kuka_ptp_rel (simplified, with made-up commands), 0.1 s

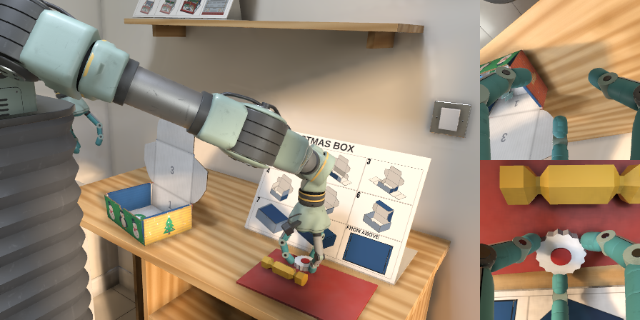R joints 57 48 -78 54 102 -79 -25, 525 -467 21, 0 0 -100, 59 80 0, 46, tips 0 -30 146, 28 16 146, -27 16 146. L joints 66 59 -78 118 102 -88 -12, 442 243 192, 12 -22 -97, 11 97 -20, 66, tips 0 41 147, 36 -20 147, -35 -20 147. Torso joints 504. Base. Camera -270 -809 540, 79 53 -31, 57 -82 3

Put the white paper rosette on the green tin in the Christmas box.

R: PTP_REL {A1 0.23, A2 0.40, A3 -0.07, A4 0.81, A5 0.09, A6 -0.37, A7 0.57}
R: GRIP(31.2)
L: GRIP(66.5)
